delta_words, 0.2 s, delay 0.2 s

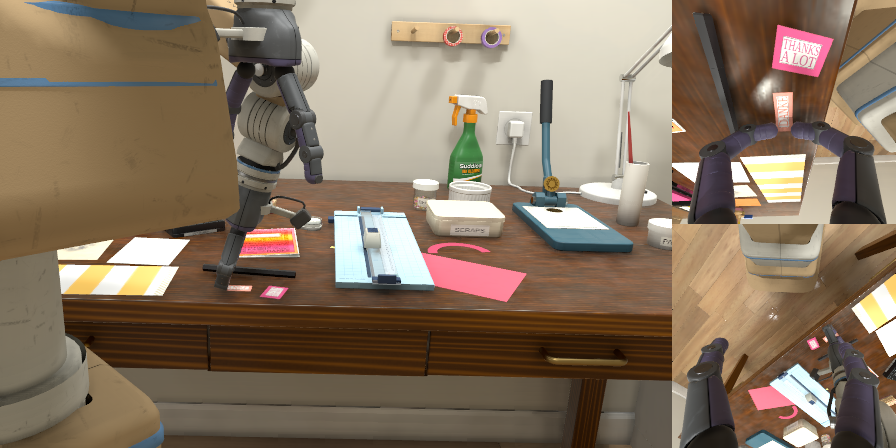R -71 122 638, 0 100 0, -72 0 70, 126, tips 0 -74 146, 0 74 147. L -145 329 794, -28 96 -1, 1 0 -100, 13, tips 0 16 130, 0 -14 131. Camera 336, 1 29 96, 100 -3 0

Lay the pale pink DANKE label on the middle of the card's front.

R left 1 L right 2 up 2 tipleft 4 close 13t500486491i500524484
